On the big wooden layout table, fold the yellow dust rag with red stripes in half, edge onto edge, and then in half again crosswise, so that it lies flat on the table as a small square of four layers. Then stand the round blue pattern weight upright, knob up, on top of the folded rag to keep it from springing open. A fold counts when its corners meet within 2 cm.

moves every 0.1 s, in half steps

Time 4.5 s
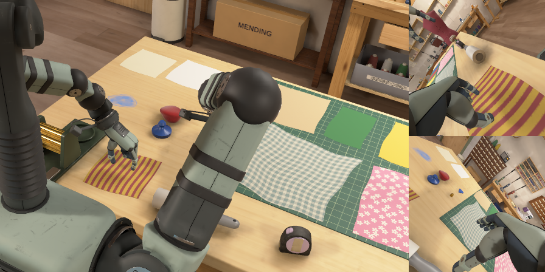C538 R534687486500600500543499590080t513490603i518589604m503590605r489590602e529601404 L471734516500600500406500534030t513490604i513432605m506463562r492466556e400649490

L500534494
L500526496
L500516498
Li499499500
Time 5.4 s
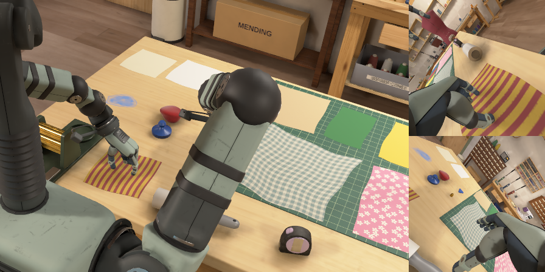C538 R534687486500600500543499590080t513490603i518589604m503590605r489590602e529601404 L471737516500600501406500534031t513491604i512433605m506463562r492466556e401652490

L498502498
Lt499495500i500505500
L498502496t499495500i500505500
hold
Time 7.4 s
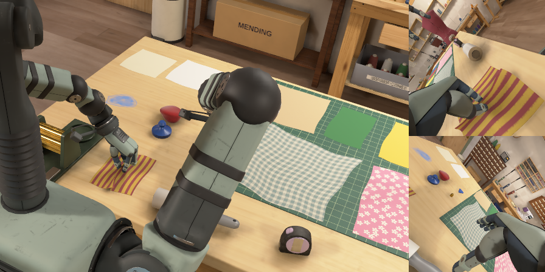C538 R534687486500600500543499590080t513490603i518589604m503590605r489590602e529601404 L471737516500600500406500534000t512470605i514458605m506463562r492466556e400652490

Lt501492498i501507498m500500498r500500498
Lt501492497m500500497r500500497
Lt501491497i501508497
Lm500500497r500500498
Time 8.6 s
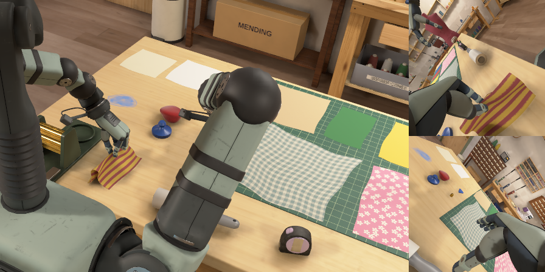C538 R534687486500600500543499590080t513490603i518589604m503590605r489590602e529601404 L465725518500600500406500534000t512471605i514459605m506463558r492465551e395644488

L514486493502500506500
L530492487504502508500
L539500480502500510500m500500501
L547504480502500510500e546504502
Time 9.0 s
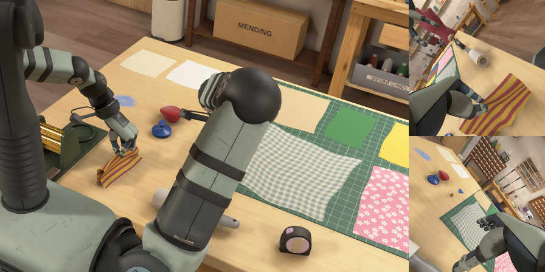C538 R534687486500600500543499590080t513490603i518589604m503590605r489590602e529601404 L471724515494600502406494534000t512472605i515459605m506463558r492465551e400642488

L549510480504500510500r500500501
L547518480504500510500
L543524480506500510500
L541530480504500512500
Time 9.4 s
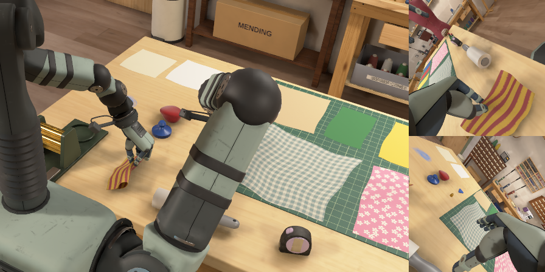C538 R534687486500600500543499590080t513490603i518589604m503590605r489590602e529601404 L481728512487599505407486534000t511472605i515460605m506463559r492465552e411643488

L537530483504500512500
L535528485504500510500
L533526485504500506500
L529522485
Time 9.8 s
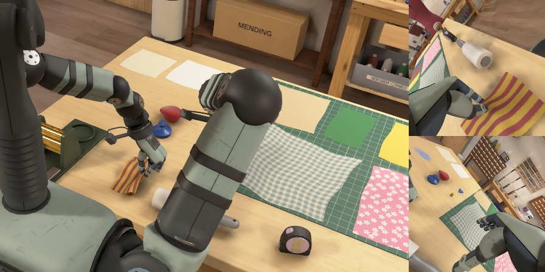C538 R535688486500600500543499590080t513490603i518589604m503590605r489590602e529601404 L488734509480598507408479534000t511472605i515460605m506463559r492465552e421646487

L520514489
L508506494
hold
hold
hold
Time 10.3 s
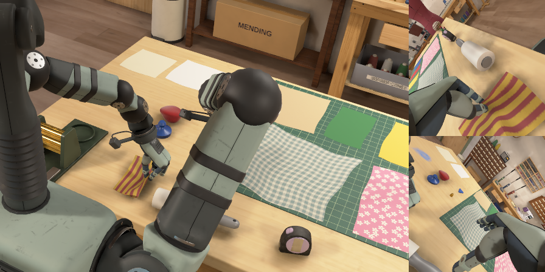C538 R534687486500600500543499590080t513490603i518589604m503590605r489590602e529601403 L490736508481598508408479534000t511472605i515460605m506463559r492465552e424648487

hold
L498496498
hold
hold
hold
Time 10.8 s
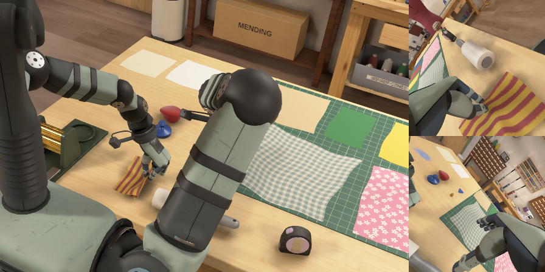C538 R534687486500600500543499590080t513490603i518589604m503590605r489590602e529601403 L490736508481598508408479534000t511472605i515460605m506463559r492465552e424647487

hold
hold
hold
hold
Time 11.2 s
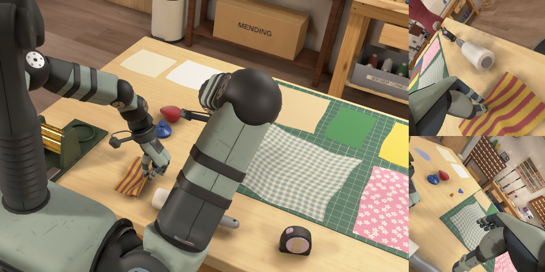C538 R534688486500600500543499590080t513490603i518589604m503590605r489590602e529601403 L490736509481598508408479534000t511472605i515460605m506463559r492465552e424647487

hold
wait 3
L502496496
L504494496t502495499i500499500m500500501r500501501
L508494494498500494500t501501499i498490501m499500503r500501502
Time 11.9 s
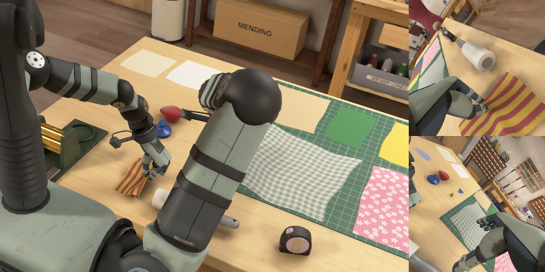C538 R534687486500600500543499590080t513490603i518589604m503590605r489590602e529601404 L490735508481598508408479534000t511472605i515460605m506463559r492465553e424647487

L508494494496500488500t501506499i498484501m499500503r500501503
L510496494493500482500i498482501m500500503
L512496494493500480500i499490500
L512502494491500480500
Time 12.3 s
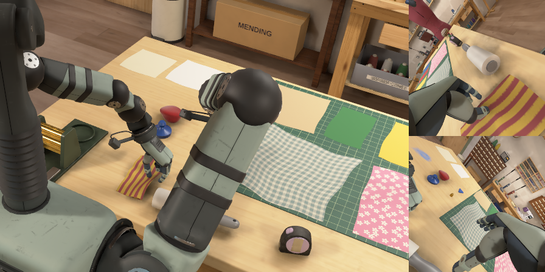C538 R534687486500600500543499590080t513490603i518589604m503590605r489590602e529601403 L493735507491600504407491534011t512477604i513443606m505463562r492467555e420649488

L512504492493500482500
L512508494495500486500
L510508494498500490500
L508508494
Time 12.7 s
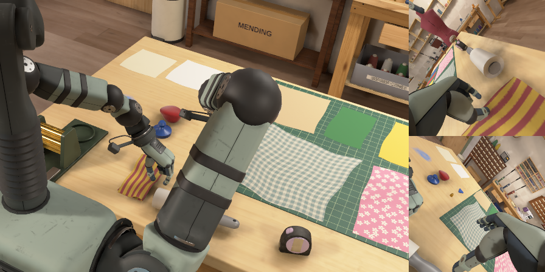C538 R534687486500600500543499590080t513490603i518589604m503590605r489590602e529601403 L496736506501600500406501535012t512478604i513443606m506463563r492466555e418654489

L504502494
L500488496500500502500
L496472500500500504500t500502500i500499500
L490450502502500504500i500498500e492472498
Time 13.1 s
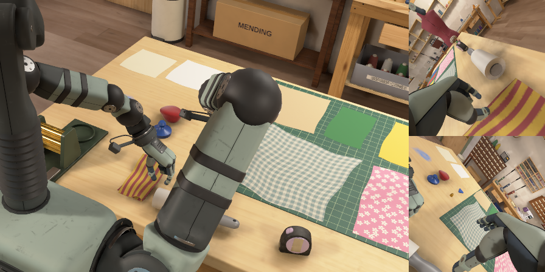C538 R534688486500600500543500590080t513490603i518589604m503590605r489590602e529601404 L496734506501600500406501535013t512478604i513443606m506463563r492466555e418652489

L486436507502502502500i500499500e486468499
L489438524500514500500t500504500i500496500
L498446542498528500500t500507500i500493500
L502452552500536502500t500510500i500490500
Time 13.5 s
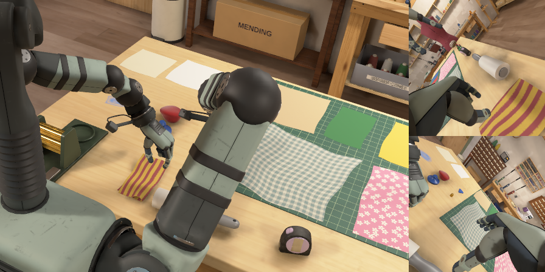C538 R534687486500600500543499590080t513490603i518589604m503590605r489590602e529601404 L494722511500600500410500543019t512482604i513439606m506463563r492466555e419647488

L504452550500534500500t501511500i500489500
L503468530500522500500t501510500i500490500
Lt500507500
L496498496
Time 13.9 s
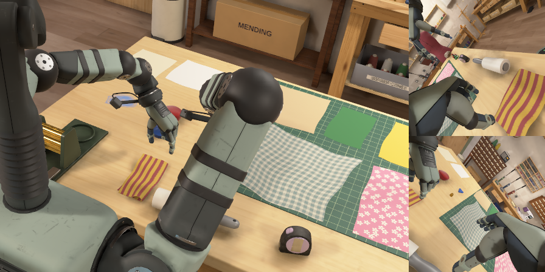C538 R535688486500600500543500590080t513490603i518589604m503590605r489590602e529601404 L496716518500600500418500558036t513494604i513427606m506463563r492466555e428647485

hold
hold
hold
hold
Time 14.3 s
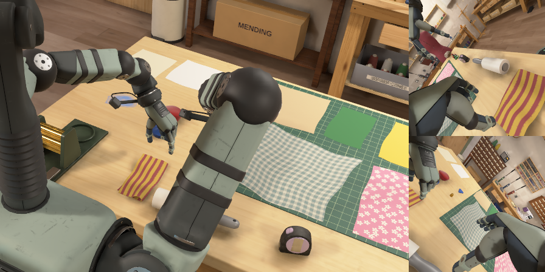C538 R534687486500600500543499590080t513490603i518589604m503590605r489590602e529601404 L495716518500600500418500558039t512496604i513426606m506463563r492466555e428647485

L500500496
hold
hold
hold
L490514506510496510500t500502500i500498500
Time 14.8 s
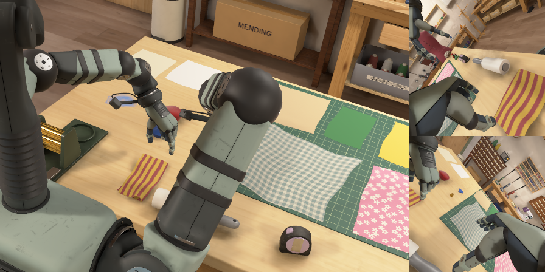C538 R534687486500600500543499590080t513490603i518589604m503590605r489590602e529601404 L495716518500600500418500558039t512496604i513426606m506463563r492466555e428647485

L481528515519490519500
L477534517523488523500
L477536519525488523500
L481538515521490521500
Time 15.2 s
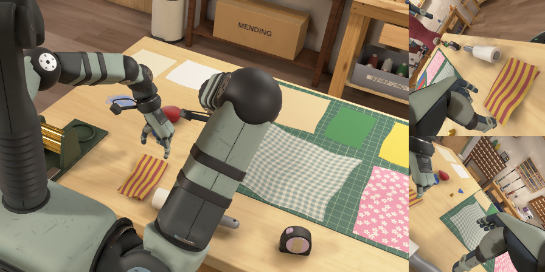C538 R534687486500600500543499590080t513490603i518589604m503590605r489590602e529601404 L491723522485598514416480550042t512498604i513424606m506463563r492466555e431645484

L484542513517490517500
L490542506510494510500
L494536502
L498530498
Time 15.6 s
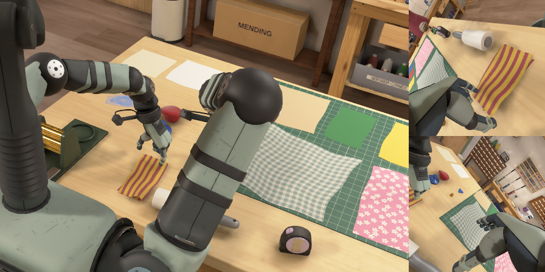C538 R535688486500600500543499590080t513490603i518589604m503590605r489590602e529601404 L489731525476595520416469544042t512498604i513424606m506463563r492466555e434648483

L498522496
L498512496
hold
hold
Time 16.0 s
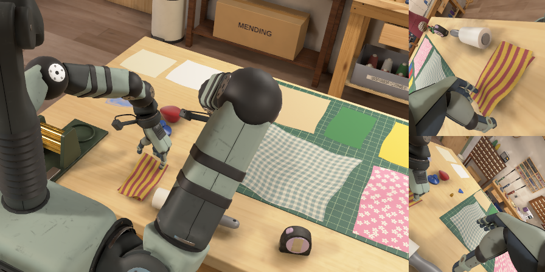C538 R534687485500600501543499590080t513490603i518589604m503590605r489590602e529601404 L489734524477595521416470544041t512498604i512425606m506463563r492466555e434650483

Li500498499
hold
L502502496i501497499
L506500494i501497500
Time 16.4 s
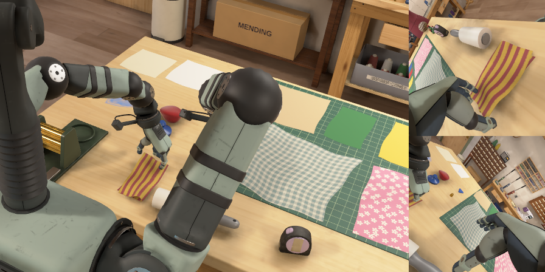C538 R534688486500600500543499590080t513490603i518589604m503590605r489590602e529601404 L489734524477595520416470544041t512498604i512425605m506463563r492466555e434650483

L512500490
L515500485i500496500
L519500483i500496500
L521500485
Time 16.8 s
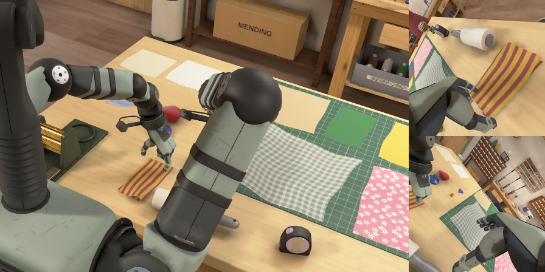C538 R534687486500600500543499590080t513490603i518589604m503590605r489590602e529601404 L492734523476595521416469544042t512498604i513424605m506463563r492466555e437650482

L521500485
L519500485
hold
hold
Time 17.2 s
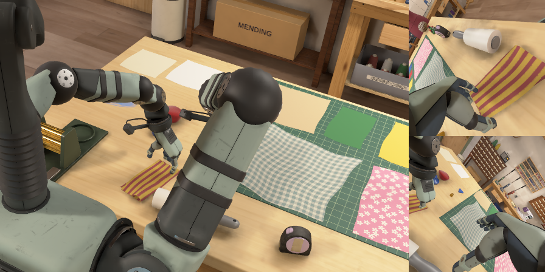C538 R535687486500600500543499590080t513490603i518589604m503590605r489590602e529601404 L496734521476595521416469544042t512498604i513423605m506463563r492466555e440651481

L498502496
hold
Lt500498500i500501500
L500504496498500496500t500496500i500504500
L500506496494500490500t500490500i500510500m500500498r500500499
L500506496494500488500t500498500i500502500m499500500r500499500
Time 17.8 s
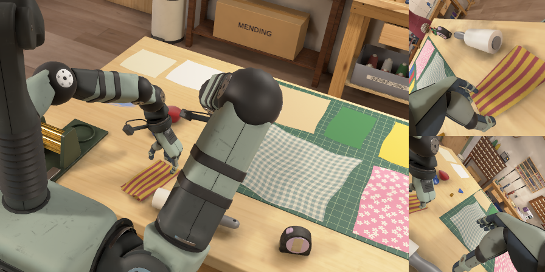C538 R535687486500600500543499590080t513490603i518589604m503590605r489590602e529601404 L497734520478596520415472544038t512495604i513426605m506463563r492466555e438652482

L498506496494500488500t500497500i500504500
L500504496494500488500t501488499i501513499m500500499r500500499
L500504496493500486500t500498500i500503500m501500500r500501500
L502504496493500486500t500498500i500501500
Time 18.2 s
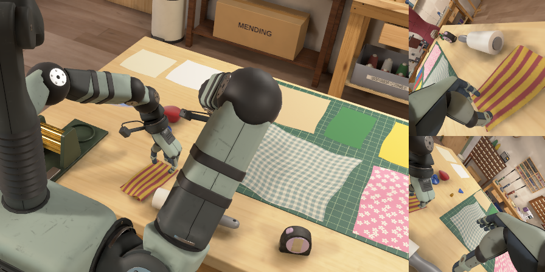C538 R534688486500600500543499590080t513490603i518589604m503590605r489590602e529601404 L497736520488598514413483546022t513485604i513438605m505463562r492466555e434654484

L502502496493500486500t500497500i500504500
L500502496494500488500t500498500i500499500m500500501
L500502496494500488500
L498502496494500488500
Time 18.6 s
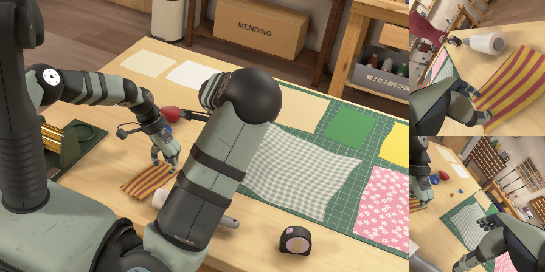C538 R534687486500600500543499590080t513490603i518589604m503590605r489590602e529601404 L498736520497599510412493546022t513485604i513438605m506464563r492467555e430656486

L496502496496500490500i500497501
L490502496496498496500i499497501
L484502495498496500500
L478502493498492502500
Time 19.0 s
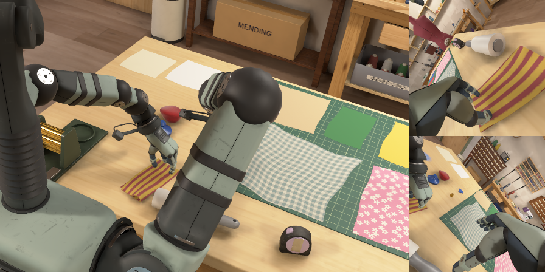C538 R534687486500600500543499590080t513490603i518589604m503590605r489590602e529601404 L497737519501600507411498545024t513485604i512434606m506464563r492467555e427657487

L472502493498490502500
L468502493498490502500i501502500e466498511
L464502491496488502500e462500509
L462502491496488502500t500497500i501504500m500500499e462500507
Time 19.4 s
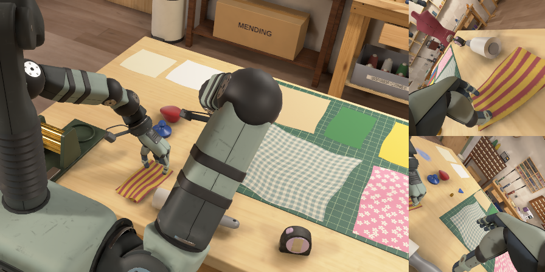C538 R534688486500600500543500590080t513490603i518589604m503590605r489590602e529601404 L491737518500600505408498538024t513485604i512433606m506464563r492467555e419655489

L462500491496488502500t500492499i501509499m500500497r500499498
L462500491496488502500t500492499r500500497
L464500493498488502500m500500497
L468500493498488502500m500500497r500500498
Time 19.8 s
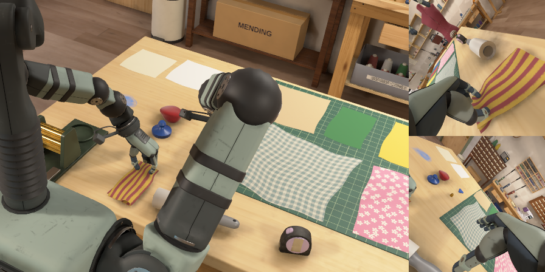C538 R534687486500600500543499590080t513490603i518589604m503590605r489590602e529601404 L484737517499600503405499530013t513478603i513441605m506463560r492467553e410653490

L470500493498490502500i500501500r500499498
L476500493498492502500t500501501r500499499
L480500495498494502500m500500501
Li501500500r500500501
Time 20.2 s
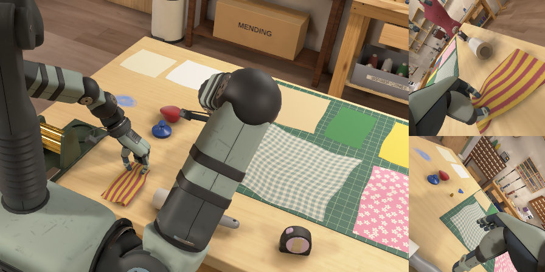C538 R534687486500600500543499590080t513490603i518589604m503590605r489590602e529601404 L479737516498600501403498524013t513478604i512441605m506463558r492466551e405652490

Lm500500502r500500502
hold
Lm500500502r500500502
L498500496i499500500
Lt500503500i500498500
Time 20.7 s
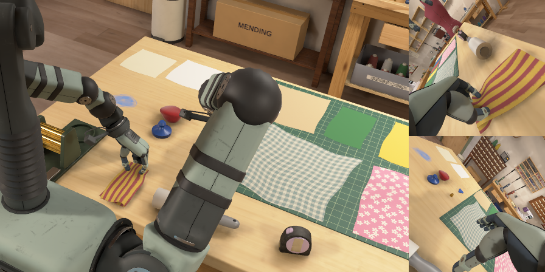C538 R534687486500600500543499590080t513490603i518589604m503590605r489590602e529601404 L478737516498600501403498524013t513478604i513441605m506464560r492466554e405652490

Lt500506500i500495500m499500501r500500501
Lt500509500i500494500m499500502r500501502
Lt500508500
Lt500507500i500495501m500500501r500500501
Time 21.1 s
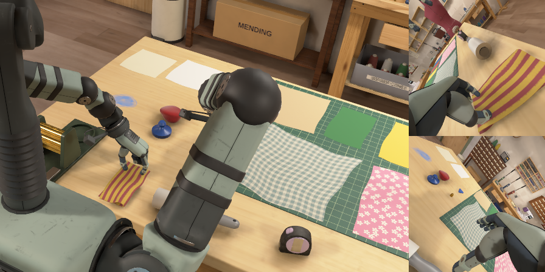C538 R534687486500600500543499590080t513490603i518589604m503590605r489590602e529601404 L478737516498600501403498524023t513485604i513436605m505464562r492467555e404652490

L500500498500498500500
Lt500502500i500496501
L500500498500500500500i499496500
Li499495500
hold
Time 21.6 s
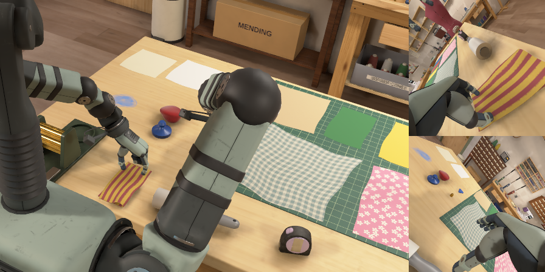C538 R534687486500600500543499590080t513490603i518589604m503590605r489590602e529601404 L478737516498600500403498524028t513489604i512432605m505464562r492466556e404652490

Li500496500
Li500497500
Li500498500
hold
Li500499500
hold
Li501500500
hold
L500498498i500501500
L500488498i500501500
L500474496500502500500t500499500
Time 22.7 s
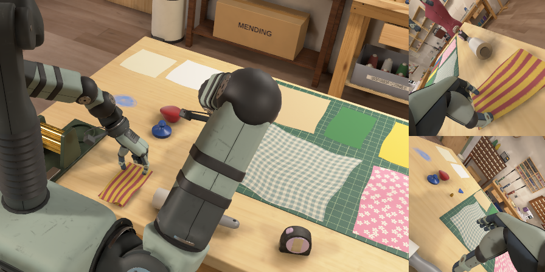C538 R534688486500600500543499590080t513490603i518589604m503590605r489590602e529601404 L478737516498600500403498524029t513489604i513431605m505464562r492466556e404652490

L496460488500516500500t500497500i500503500
L491454480500530500500t501491499i501509499m500500498r500500498
L491466474500536500500t500499500i500501500m501500500r500500499
L493482474500538500500t500502500i500499500m500500501r500501500
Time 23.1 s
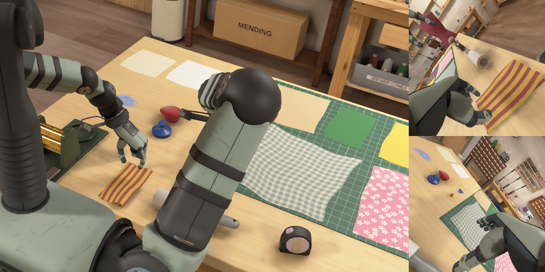C538 R534687486500600500543499590080t513490603i518589604m503590605r489590602e529601404 L477728513498600501408498540021t513483604i513437605m505464561r492466554e404646489

L495492474500538500500m500500501r500500501
L495496476500538500500
L495498476500538500500
L495498474500538500500
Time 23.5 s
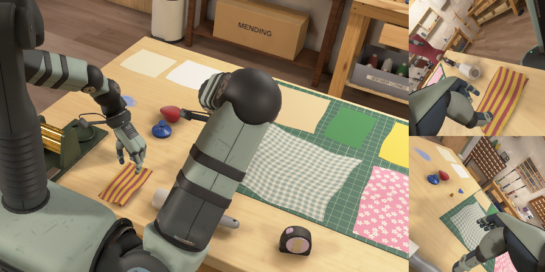C538 R534688486500600500543500590080t513490603i518589604m503590605r489590602e529601404 L476728508499600501423498563026t513488604i513434605m505464562r492466555e409644489

L493498474500538500500
L493496474500538500500
L495496474500538500500
L495496474500538500500
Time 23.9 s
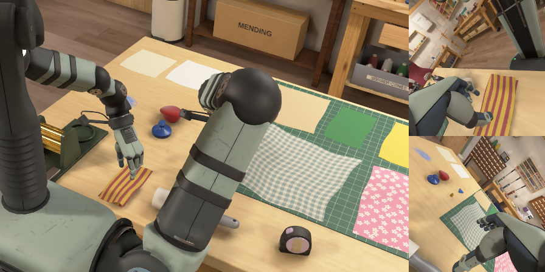C538 R534687486500600500543499590080t513490603i518589604m503590605r489590602e529601404 L475727503499600502443498582026t513488604i513434605m505464562r492466555e415641487

L493498476500538500500
L493496476500538500500
L493496474500538500500
L495498474500538500500
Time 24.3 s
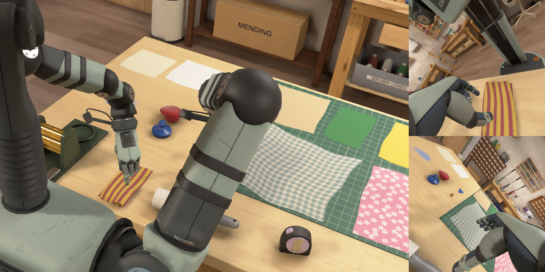C538 R534687486500600500543499590080t513490603i518589604m503590605r489590602e529601404 L474727498500600502467498595026t513488604i513434605m505464562r492466555e422638485

L495498474500538500500
L495502476500538502500
L495518482500536500500
L498534490500532500500
